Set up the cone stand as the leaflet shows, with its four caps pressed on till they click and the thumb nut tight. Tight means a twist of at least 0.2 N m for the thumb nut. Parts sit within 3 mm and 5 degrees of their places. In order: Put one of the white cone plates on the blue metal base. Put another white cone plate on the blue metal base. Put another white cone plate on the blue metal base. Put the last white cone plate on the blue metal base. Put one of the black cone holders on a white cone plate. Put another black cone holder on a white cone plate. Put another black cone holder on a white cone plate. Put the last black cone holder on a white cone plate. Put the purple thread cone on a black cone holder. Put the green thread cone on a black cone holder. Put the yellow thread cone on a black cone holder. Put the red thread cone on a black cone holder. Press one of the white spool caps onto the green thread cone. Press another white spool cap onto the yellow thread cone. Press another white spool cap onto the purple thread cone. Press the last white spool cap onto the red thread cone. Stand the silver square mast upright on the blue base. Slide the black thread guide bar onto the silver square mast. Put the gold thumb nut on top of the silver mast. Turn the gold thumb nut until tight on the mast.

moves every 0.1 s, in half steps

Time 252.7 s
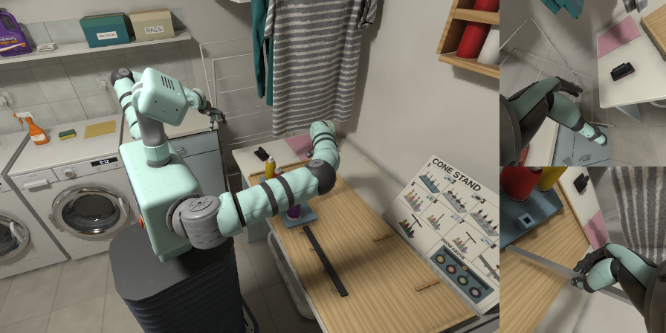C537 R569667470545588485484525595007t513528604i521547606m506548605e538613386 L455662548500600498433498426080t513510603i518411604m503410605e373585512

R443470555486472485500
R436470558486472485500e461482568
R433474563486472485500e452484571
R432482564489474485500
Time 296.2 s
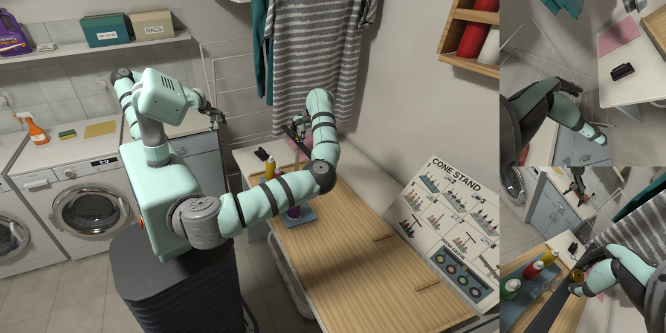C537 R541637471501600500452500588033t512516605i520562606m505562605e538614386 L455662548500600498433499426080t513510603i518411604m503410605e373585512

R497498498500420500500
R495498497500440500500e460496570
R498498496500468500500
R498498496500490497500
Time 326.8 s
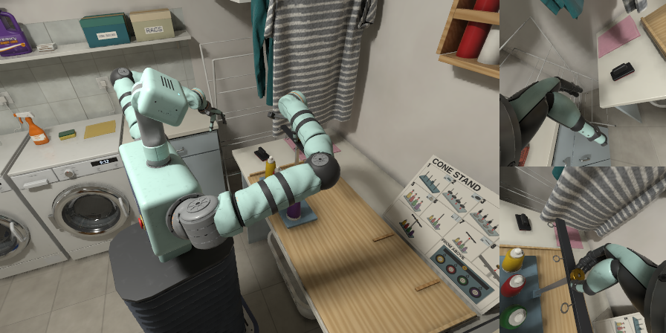C537 R539638472499600499560501580019t512523604i520554605m505555605e538603380 L455662548500600498433499426080t513510603i518411604m503410605e373585512

R500496497498608499500
R500496497498606499500
R500496497498608499500
R501496496498608499500
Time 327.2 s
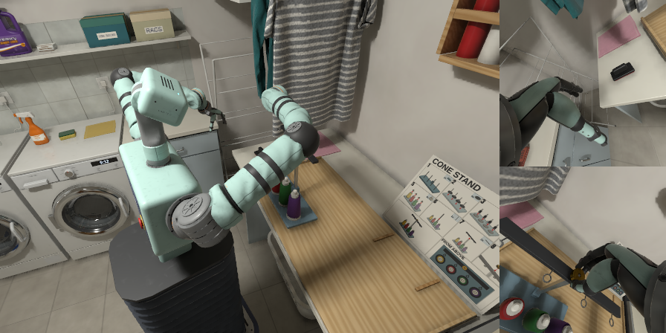C537 R539638474498600500599502510019t512523604i520554605m505555605e526589395 L455662548500600498433499426080t513510603i518411604m503410605e373585512

R500496497498604499500
R500496497498586499500
R497494498498564499500
R497494498498534499500
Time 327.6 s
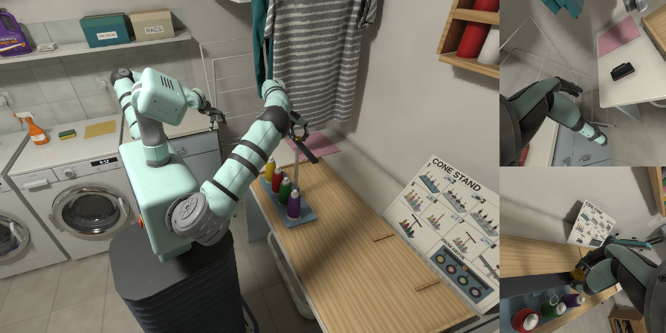C537 R540638475499600501585501447019t512523604i520555605m505555605e511586410 L455662548500600498433498426080t513510603i518411604m503410605e373585512

R498496496498510499500
hold
hold
Rt503514496
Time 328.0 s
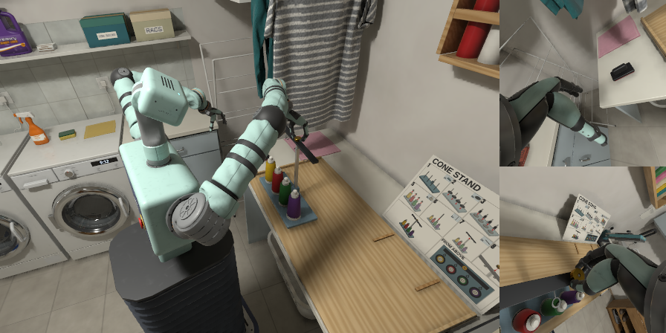C537 R540637474499600500583501444019t512523604i520555605m505555605e510587412 L455662547500600498433499426080t513510603i518411604m503410605e373585512

hold
R500496497500498500500t501507498i499497499m500496498
R498496496500494500500t499500500i500499500m500500501
R499498494500482500500t499499500i500501500m500501500
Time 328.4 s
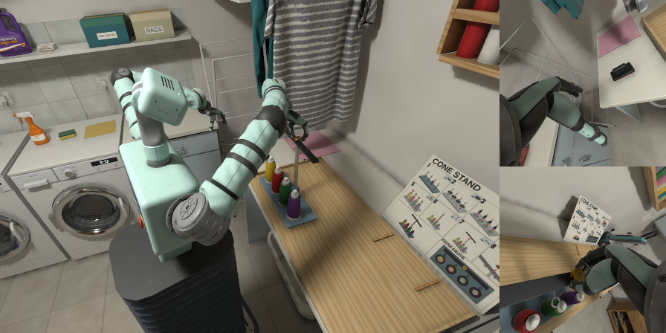C537 R539637475499600499585500447021t513522604i520555605m505556606e510586411 L455662548500600498433498426080t513510603i518411604m503410605e373585512

R501498496502464501500t500499500i500502500m500502500
R501498496502440501500t500498500i500502500m500503500e552502451
R499496494500416500500t500498500i500503500m500503500
R499496494500404500500t500495500i500505500m500505500
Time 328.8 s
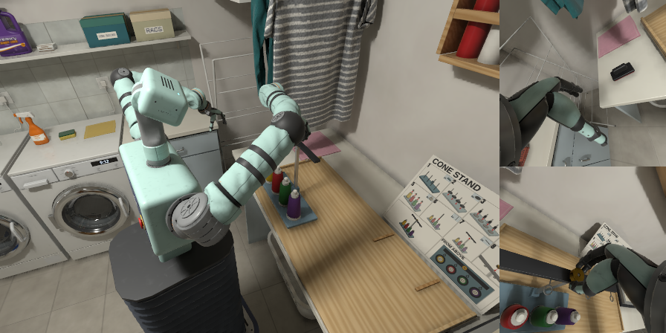C537 R539637474500600499600500497026t512520605i520558605m505559606e521586400 L455662548500600498433498426080t513510603i518411604m503410605e373585512

R498498496502402501500t500496500
R500498497502402501500
R500498497502400501500
R500498497502400501500
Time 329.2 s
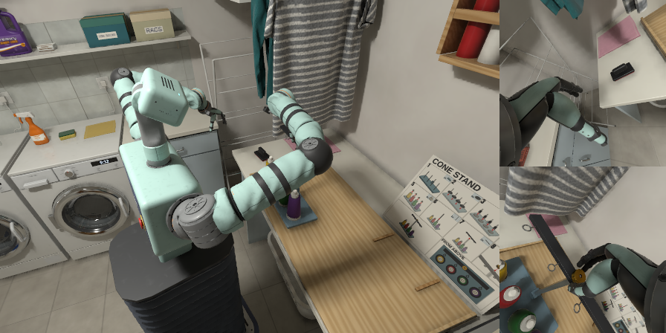C537 R538637472500600499574501567033t512517604i520562605m505562606e535597385 L455662548500600498433499426080t513510603i518411604m503410605e373585512

R500498497502400501500
R501498496500400500500
R500500497499402502500
R500500497500402503500
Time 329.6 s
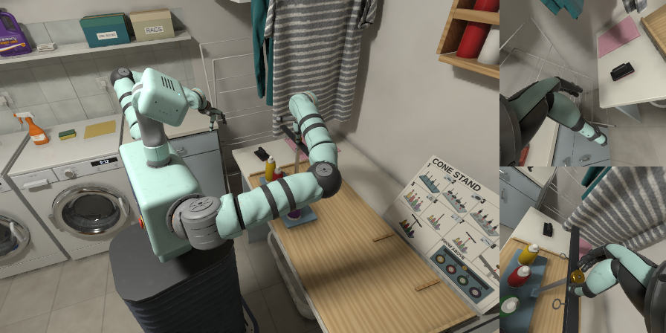C537 R539637471501600499508501600033t512517604i520562605m505562606e540611379 L455662547500600498433499426080t513510603i518411604m503410605e373585512

R500498497500400503500
R501498498500400500500
R500498497500400500500
R497498498502410501500
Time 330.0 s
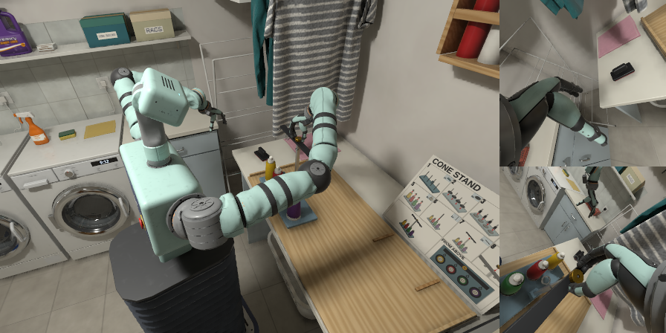C537 R541637471500600500437500577033t512517604i520562605m505562606e537617389 L455662548500600498433498426080t513510603i518411604m503410605e373585512

R497498498500430500500
R498498496500454497500
R498496496500480497500
hold
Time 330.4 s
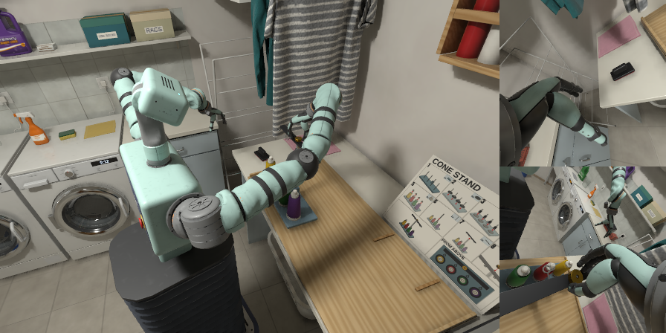C537 R541637471501600501417500556033t512517604i520562605m505562606e531614400 L455662548500600498433498426080t513510603i518411604m503410605e373584512

hold
hold
hold
Rt500504500i500498500m500496499
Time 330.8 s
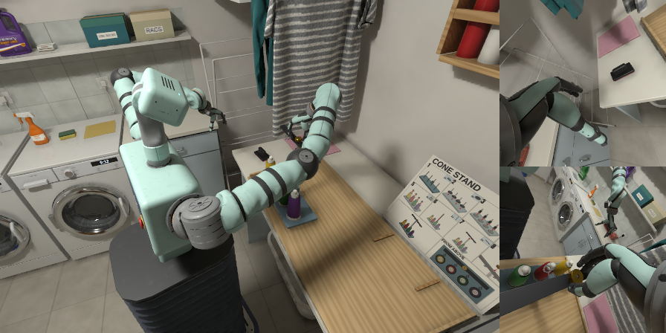C537 R542637471501600500418500557033t512517604i520562605m505562606e531614400 L455662548500600498433498426080t513510603i518411604m503410605e373585512

Rt500506500i500496500m500494499
Ri500496500
Rt500505500i500496500m500495500
Rt500504500i500496500m500496500
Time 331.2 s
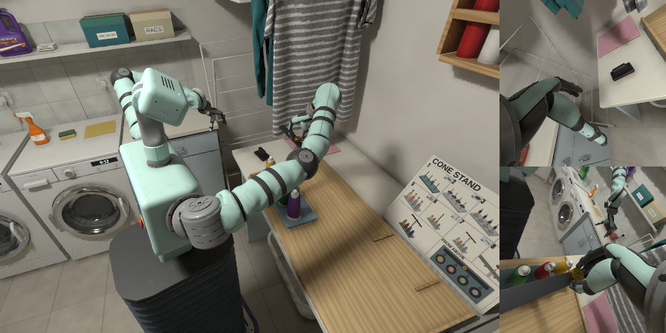C537 R542637471501600500418501557022t512522605i520558605m505556605e531614400 L455662548500600498433499426080t513510603i518411604m503410605e373584512

Rt500499500i500496500m500496500
R498498496500502500500t500501500i499500500m500499500
R498498496500516500500t501507498i499499499m500498499
R498498496500532500500t502514496i499497499m500497498
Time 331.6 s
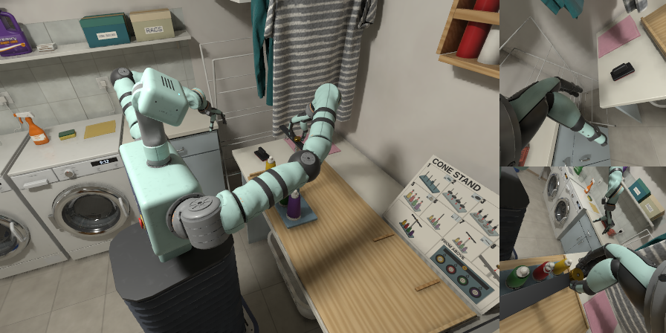C537 R541637471501600500423501564020t512523604i520557605m505555605e532615398 L455662548500600498433498426080t513510603i518411604m503410605e373584512

R501498496502554501500t502515496i500495499m500495498
R501496496502574501500i500494499m500494498
R499496494500590500500m499493498
R498496496500602500500
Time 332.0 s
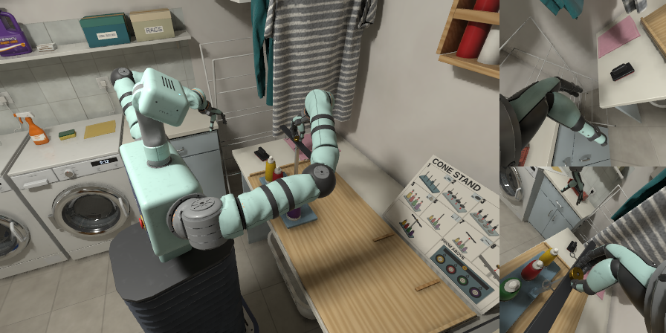C537 R540637471501600499473502596018t512524604i521556605m505554605e539616385 L455662547500600498433498426080t513510603i518411604m503410605e373584512

R497496498502606501500
R497496498502606501500
R497496498502606501500e490446500
R500496497501606498500
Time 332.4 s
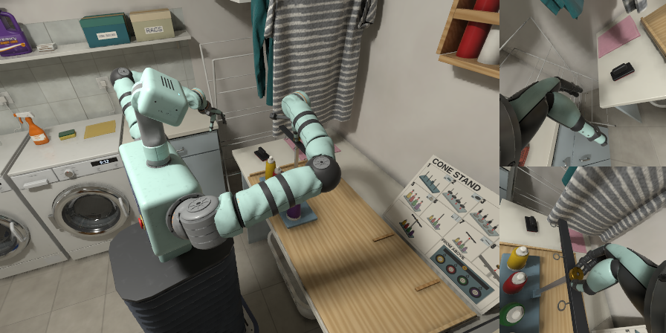C537 R539637472499600499551501586018t512524604i521556605m505554605e539606379 L455662548500600498433499426080t513510603i518411604m503410605e373585512

R500496497501608498500
R498496499500608500500
R500496497498608499500
R500496497498608499500
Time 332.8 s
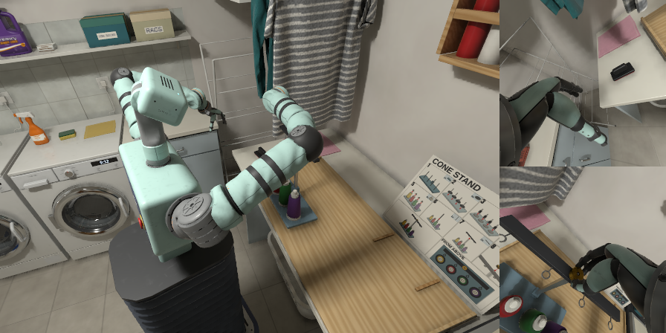C537 R539638473498600500598502520018t512525604i521556605m505553605e530591391 L455662548500600498433499426080t513510603i518411604m503410605e373585513

R500496497498608499500i498493498m501495498
R501496496498604499500
R498496496498586499500
R497496498498564499500
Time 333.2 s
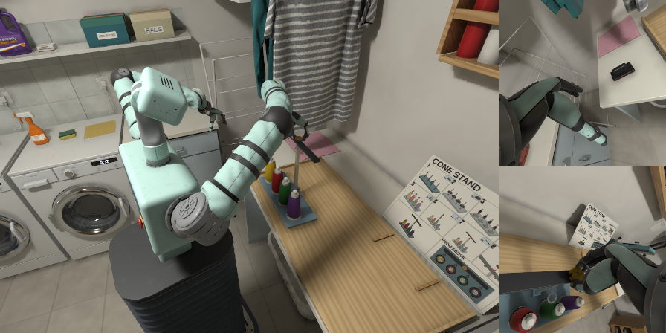C537 R539638474499600500588501452018t512524604i520556605m506553605e514586407 L455662548500600498433498426080t513510603i518411604m503410605e373585513

R498496496498534499500
hold
Rt502508498i499495499m500497499
R498496496
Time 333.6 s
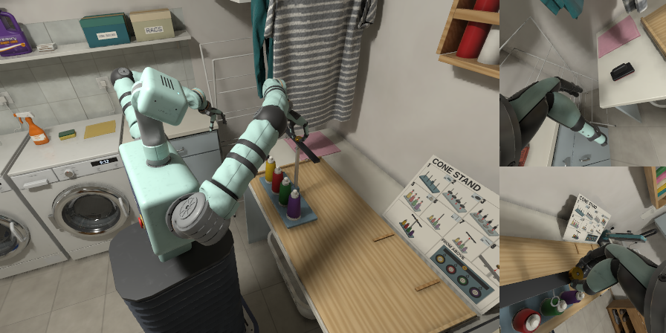C537 R540638474499600500583501444018t512524604i520556605m506554605e510587411 L455662547500600498433498426080t513510603i518411604m503410605e373585513

hold
Rt501506499i499496499m500498499
R500496497500496500500t500502500i500499500m500499500
R501498496500488500500t500499500i500501500m500501500
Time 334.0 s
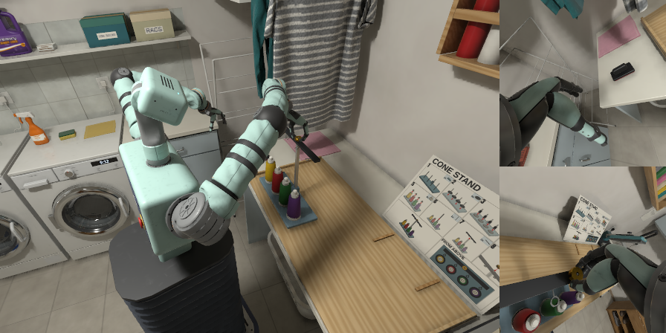C537 R540637475499600500584501446020t512523605i520557605m506554605e510587411 L455662548500600498433498426080t513510603i518411604m503410605e373585513

R499498494500472500500t500499500
R499498494500450500500t500498500i500502500m500502500
R501498496502426501500t500498500i500502500m500503500
R498496496502408501500t500495500i500505500m500507500
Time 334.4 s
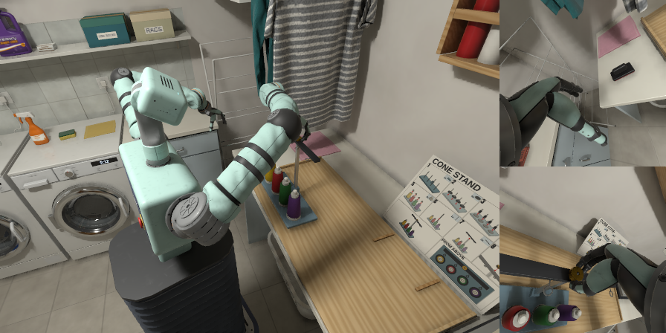C537 R539638474499600499598501479023t512522605i520559606m506556605e519585402 L455662548500600498433499426080t513510603i518411604m503410605e373585513

R498496496502402501500
R500496497502400501500i500502500
R500498497502400501500
R501498496502400501500
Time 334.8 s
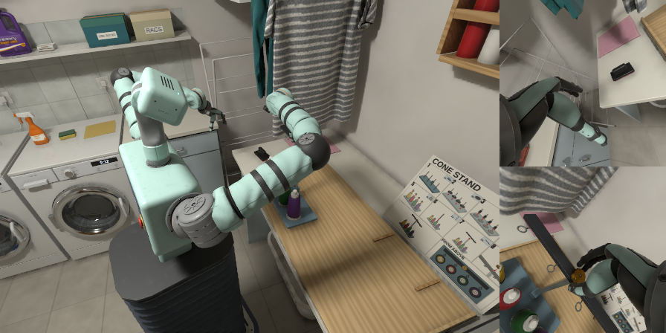C537 R538637472500600499579501561032t512517605i520563605m506562605e534594386 L455662547500600498433499426080t513510603i518411604m503410605e373585513

R501498496500400500500
R500498497502402501500
R500500497502402501500
R501500496502400501500
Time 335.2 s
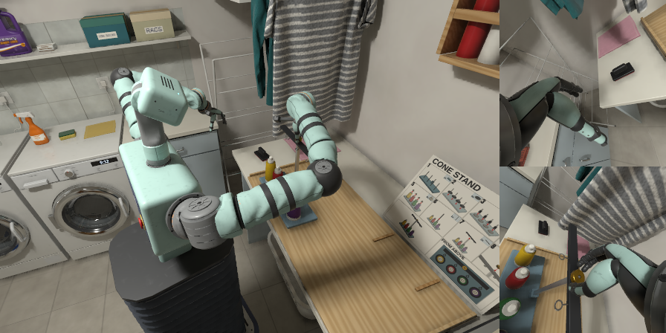C537 R539637471501600499515501599032t512517605i520562605m506562605e540609378 L455662547500600498433499426080t513510603i518411604m503410605e373585513

R500500497500400503500
R500500500499400502500
R498498499500400500500
R497498498502406501500
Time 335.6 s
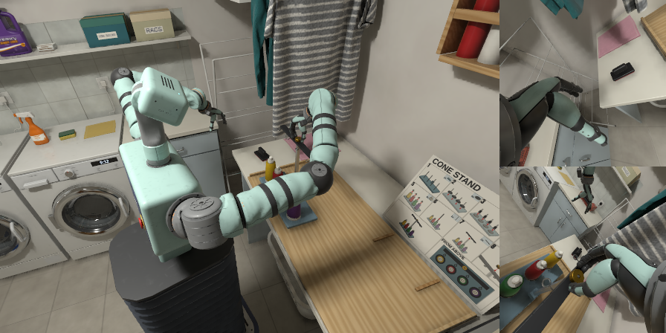C537 R541638471501600500450501587032t512517605i520562605m506562605e538616387 L455662548500600498433499426080t513510603i518411604m503410605e373584512

R498498496500422500500
R498496496501442498500
R498496496500470497500e474494540
R498498496498492499500
